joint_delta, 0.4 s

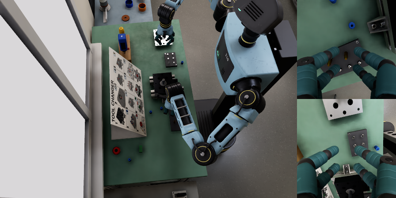R joints 93 81 -98 134 87 -86 -117, 348 -279 1000, 0 0 -100, -98 18 0, 26, tips 19 -21 131, 19 21 131, -19 21 131, -19 -21 131. L joints 56 43 -77 124 -116 94 -37, 351 111 920, 0 0 -100, -40 -91 0, 24, tips 19 20 131, 19 -20 131, -19 -20 131, -19 20 131. Torso joints 756. Base. Camera 482 577 2106, -1 -41 -91, -100 8 -2

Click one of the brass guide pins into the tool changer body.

R499508500499500501476501t500500500i500501500m500500500r500500500 L500500500500500500500501t500500500i500500500m500500500r500500500 B500500500
